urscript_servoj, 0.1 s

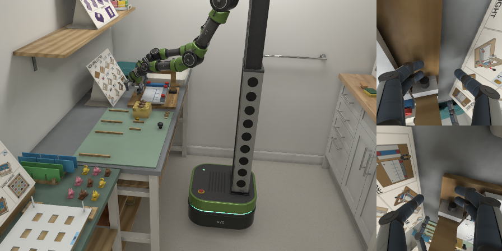R joints 9 16 61 63 -38 124, 665 -194 60, 25 39 -89, -92 -20 -35, 60, tips 0 -39 146, 12 38 147, -12 38 147. L joints -24 21 55 -19 -21 -137, 656 -44 53, 23 -30 -93, 97 1 24, 59, tips 0 39 145, 12 -37 147, -12 -38 147. Torso joints 816. Base. Camera 68 2134 949, 8 -88 -46, -99 -11 3
servoj([0.1575, 0.2860, 1.0570, 1.0915, -0.6574, 2.1703]) # right
rq_move(134) # right
set_thumb([0.000, -0.039, 0.146]) # right
set_index([0.012, 0.038, 0.147]) # right
set_middle([-0.012, 0.038, 0.147]) # right
servoj([-0.4127, 0.3708, 0.9619, -0.3325, -0.3739, -2.3922]) # left
rq_move(135) # left
set_thumb([0.000, 0.039, 0.145]) # left
set_index([0.012, -0.037, 0.147]) # left
set_middle([-0.012, -0.038, 0.147]) # left
set_torso([0.816])
set_base([0.000, 0.000, 0.0000])

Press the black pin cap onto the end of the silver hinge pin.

servoj([0.1363, 0.2552, 1.1000, 1.0766, -0.5842, 2.1813]) # right
rq_move(133) # right
set_middle([-0.012, 0.038, 0.146]) # right
servoj([-0.4175, 0.3699, 0.9646, -0.3860, -0.3667, -2.3564]) # left
set_index([0.012, -0.038, 0.147]) # left
set_base([0.000, 0.000, -0.0003])
